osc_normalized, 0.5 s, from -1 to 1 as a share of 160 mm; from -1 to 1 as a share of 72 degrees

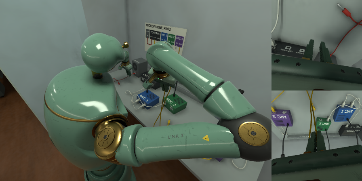R 365 -86 1170, 37 21 -90, -49 87 0, 4. L 406 522 924, 20 7 -98, -29 96 1, 18. Base. Camera 62 -452 1507, 31 74 -60, 92 -40 -2

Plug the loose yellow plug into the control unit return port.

[0.000, 0.000, 0.000, 0.000, 0.000, 0.000, 0.92, -0.155, -0.722, 0.031, -0.029, 0.077, 0.063, 0.67, 0.000, 0.000, 0.000]
